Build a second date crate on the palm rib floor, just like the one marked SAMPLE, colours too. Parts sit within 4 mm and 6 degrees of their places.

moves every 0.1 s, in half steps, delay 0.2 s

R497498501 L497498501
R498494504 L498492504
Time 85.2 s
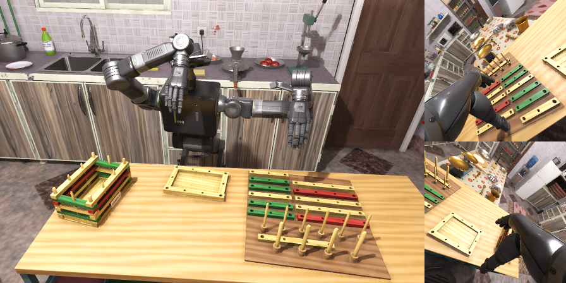C533 R473619503500600501483501401096t515488623i521606624m504606625r487607622l472604602e404602530 L577643483500600500517500598096t515512623i521394624m504394625r487393622l472396602e609649555

R498484505e504484506 L498482504e502486505
R499468508498500499500e503468512 L498468505498500499500e501468512
R499454508e501454518 L498454505e503450519
R498450505e503450517 L499446506e503436523
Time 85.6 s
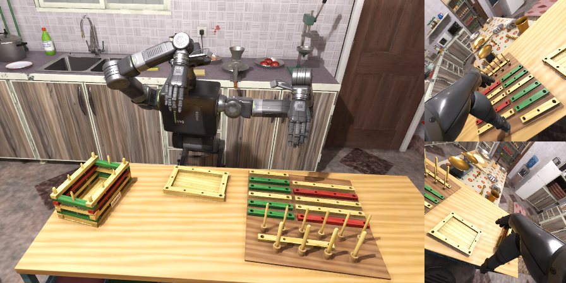C533 R473617504500600501483501401096t515488623i521606624m504606625r487607622l472604602e404601530 L577641483499600500518500598096t515512623i521394624m504394625r487393622l472396602e609648555

R497440503e506444520 L498438504e501420527
R497446501e505448518 L499444502e501426527
R497452501e504452515 L497452501e501436522
R498458499e504456511 L498456499e501444518
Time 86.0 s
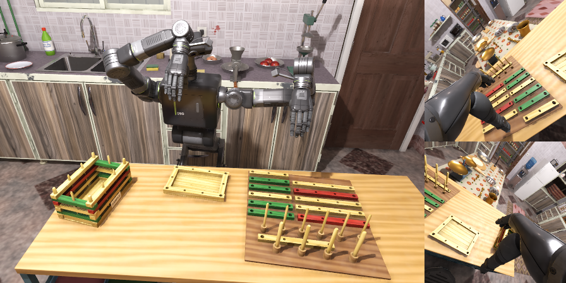C533 R473606505500600500483500401096t515488623i521606624m504606625r487607622l472604602e404591534 L578630484500600500517500598096t515512623i521394624m504394625r487393622l472396602e609634560

R498456499e504454511 L496454498e501440518
R498456499e504454511 L498456499e501440518
R498454499e504454511 L498454499e501440518
R496456498e505456509 L497456501e500442515
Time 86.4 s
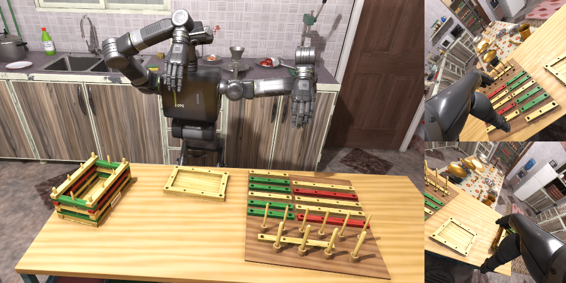C533 R473597504500600500483500401096t515488623i521606624m504606625r487607622l472604602e405582537 L578621484500600500518500598096t515512623i521394624m504394625r487393622l472396602e610620564

R496460498e503458508 L496460498e501448512
R496458498e503456508 L496456498e500446511
R496458498e503456508 L496456498e500444511
R496458498e504458506 L498456499e500446511
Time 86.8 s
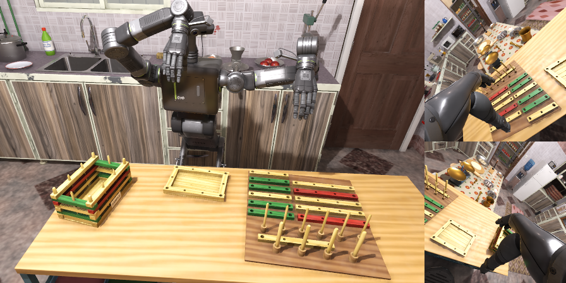C533 R473589504500600500483500401096t515488623i521606624m504606625r487607622l472604602e405573539 L578613483500600500518500598096t515512623i521394624m504394625r487393622l472396602e609608567

R498460499e505458504 L498460499e499450508
R498460499e505458504 L496460498e499452506
R498468499e501460503 L496466498e500458504
R496478498e498468499 L498476499e503470503
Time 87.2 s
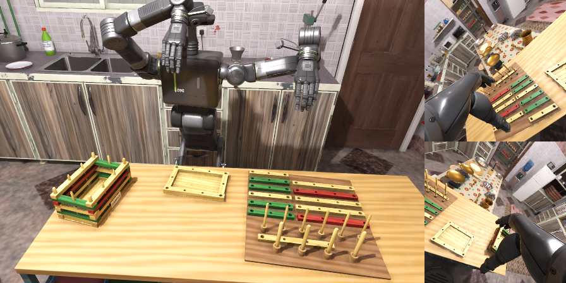C533 R473580504500600500483500401096t515488623i521606624m504606625r487607622l472604602e405564540 L578604483500600500517500598096t515512623i521394624m504394625r487393622l472396602e609596569

L498488499500500500500e502486501
Le501498498
hold
hold
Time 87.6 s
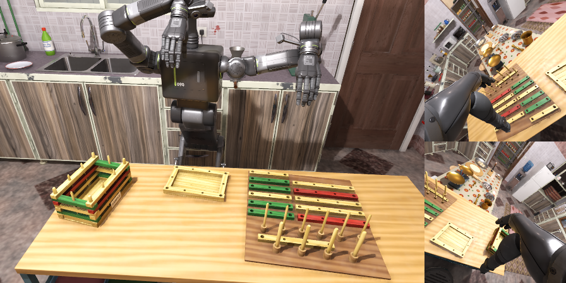C533 R473577503500600500483500401096t515488623i521606624m504606625r487607622l472604602e404558540 L578601483500600500517500598096t515512623i521394624m504394625r487393622l472396602e609589570

hold
hold
B498502495
B495506486
B491510474
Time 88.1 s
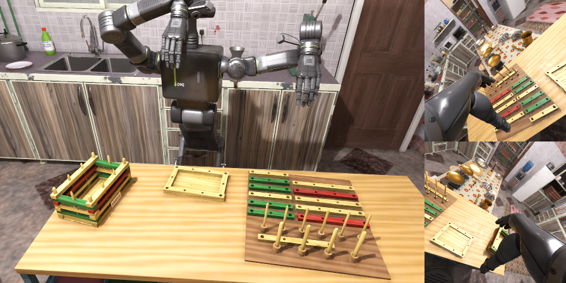C533 R473577503500600500483500401096t515488623i521606624m504606625r487607622l472604602e404558540 L578600483500600500517500598096t515512623i521394624m504394625r487393622l472396602e609589570

B488515464
B484519454
B481523445
B479526438
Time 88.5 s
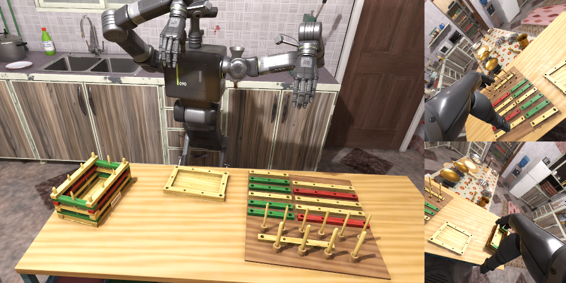C533 R470577507500600500475500403096t515488623i521606624m504606625r487607622l472604602e405558548 L573600478500600500525500597096t515512623i521394624m504394625r487393622l472396602e612589564

B477529431
L496498500 B475532424
B474534420
R497498501 B473536416
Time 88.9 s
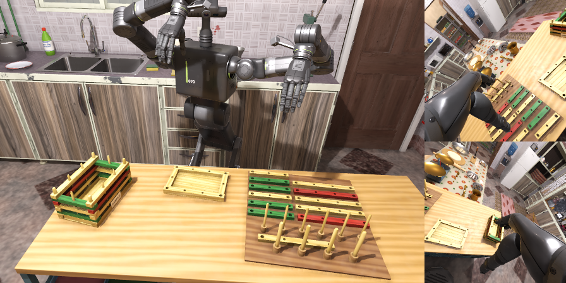C533 R467577516500600500458500409096t515488623i521606624m504606625r487607622l472604602e410558567 L563600469500600500543500590096t515512623i521394624m504394625r487393622l472396602e616589547

B473535416
B472535416
B472535417
B473535419
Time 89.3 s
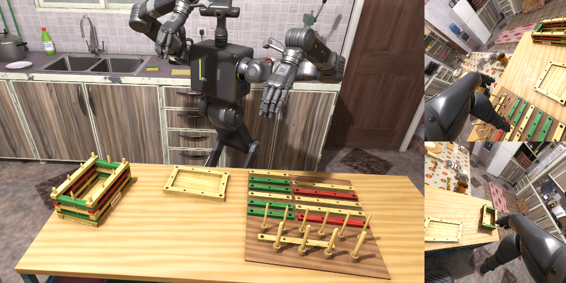C533 R466577528500600500438500422096t515488623i521606624m504606625r487607622l472604602e421558591 L548601460500600500563500578096t515512623i521394624m504394625r487393622l472396602e617589524

B476532425
B477530429
B479526436
R493500501501500498500 B481523445
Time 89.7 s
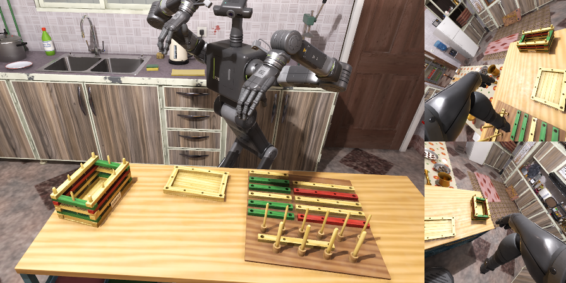C533 R467576540500600500422500438096t515488623i521606624m504606625r487607622l472604602e438558612 L531600455500600500579500562096t515512623i521394624m504394625r487393622l472396602e613589501

B484519453
B487515463
B491511473
B494507484
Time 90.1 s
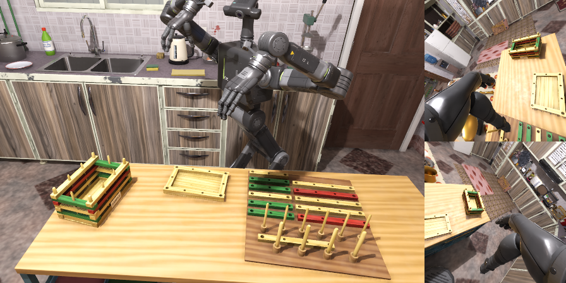C533 R469577548501600500413501451096t515488623i521606624m504606625r487607622l472604602e452558624 L519600454500600500587500549096t515512623i521394624m504394625r487393622l472396602e607589486

hold
hold
hold
hold
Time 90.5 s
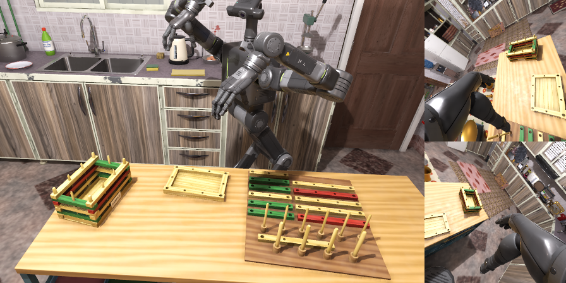C533 R470577550501600500411501454096t515488623i521606624m504606625r487607622l472604602e457558627 L516601454500600500589500545096t515512623i521394624m504394625r487393622l472396602e604589481

hold
hold
hold
hold
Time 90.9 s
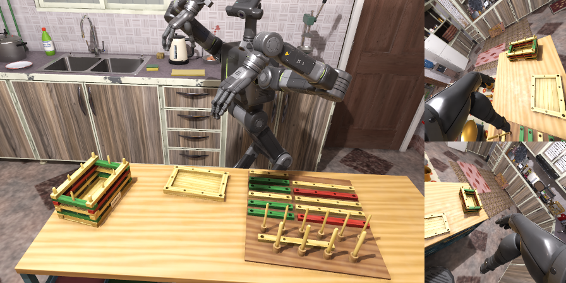C533 R469577550501600500411501454096t515488623i521606624m504606625r487607622l472604602e457558627 L516600454500600500589500545096t515512623i521394624m504394625r487393622l472396602e604589481

hold
hold
hold
Li501500500r500513502l500503502
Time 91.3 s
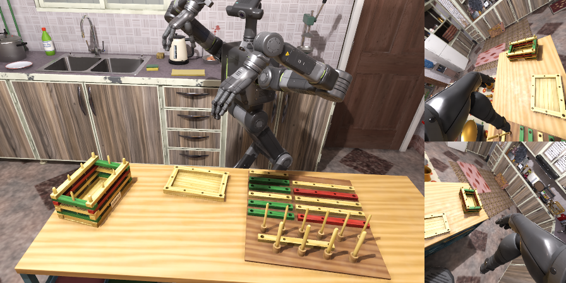C533 R469577550501600500411501454096t515488623i521606624m504606625r487607622l472604602e457558627 L516600454500600500589500545096t515512623i521394624m504394625r487393622l472396602e604589481

Li502500500m501500500r501546492l502524507
Li502500500m502500500r502561468l506556494
Lr502548450l507560465
Lr502520459l504536454
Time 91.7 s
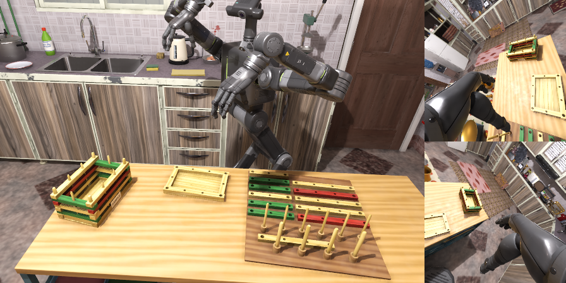C533 R469577550501600500411501454096t515488623i521606624m504606625r487607622l472604602e457558627 L516601454500600500589500545096t515512623i523395624m505394625r488427619l473413609e604589481

Ll501507468
L499498502l500499487
Lt500499500i500503501m500501500r500499495l501499495
L509510491500494500500t500494501i500510501m500507500
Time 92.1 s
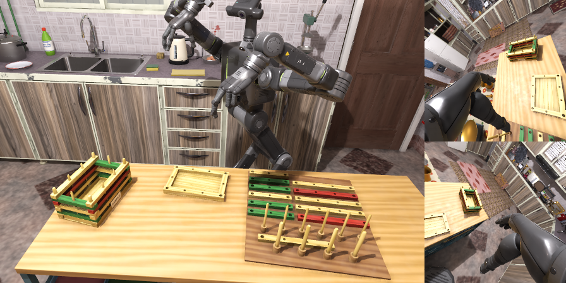C533 R469577550501600500411501454096t515488623i521606624m504606625r487607622l472604602e457558627 L516600454500600500589500545096t515512623i523394624m506394625r490461571l478461564e604589481

L521526472500486500500t500489501i500514501m500512500
L534542454500480500500t500485501i501512500m500512500
L538550445500476500500t500487500i501511500m500512500r500500499e452648466
L540556439500472500500t500488500i500511500m500512500e441650474
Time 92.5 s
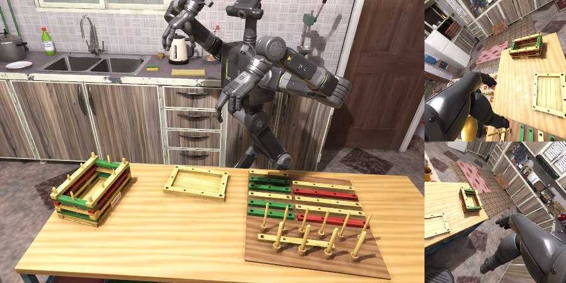C533 R469577550501600500411501454096t515488623i521606624m504606625r487607622l472604602e457558627 L519604450499600500586500551083t515503624i523407626m506403625r490460567l479461560e605594480

L549568428499466497500t500487500i500511500m500512500
L560576419499462497500t500487500i500511500m500512500
L565580417499460497500t500489500i500512500m500512500
L566578415499460497500t500491500i500506500m500511500
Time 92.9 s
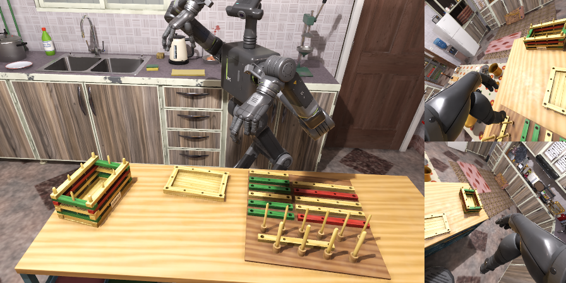C533 R469577549501600500411501454096t515488623i521606624m504606625r487607622l472604602e457558627 L528617436499600500574501568052t515487624i524421626m506418625r490460566l479461560e595622475

L564578415499460497500t500498500i500505500m500505500
L562578414499460497500t500497500m500503500
L563580412499460497500i500503499m500502499
L561578416497460497500t501489497i499506498m500506498r500500498l500500498
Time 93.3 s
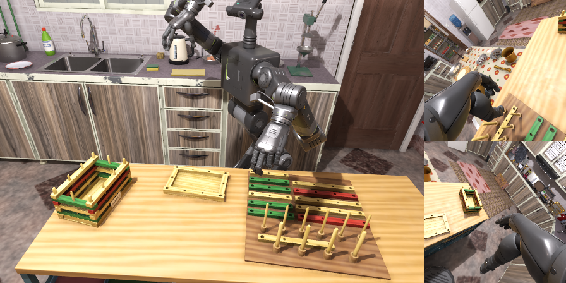C533 R469577550501600500411501454096t515488623i521606624m504606625r487607622l472604602e457558627 L541633418499600501553500585033t515478624i524430626m506430625r490460566l479461560e593637478

L557586425497464497500t500498500i500501500m500501500r500500499l500500499
L546588440496470498500i500498501r500500501
L530578463498482499500r500500501l500500501
L514556484
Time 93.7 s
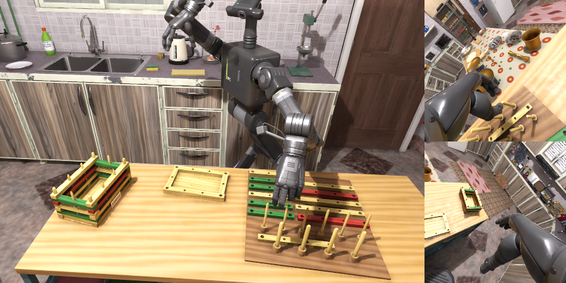C533 R469577550501600500411501454096t515488623i521606624m504606625r487607622l472604602e457558627 L552650402500600501529499596024t515472624i523434625m506433625r490460565l479461559e593643481

L503530497t500501500e507510510
hold
hold
hold
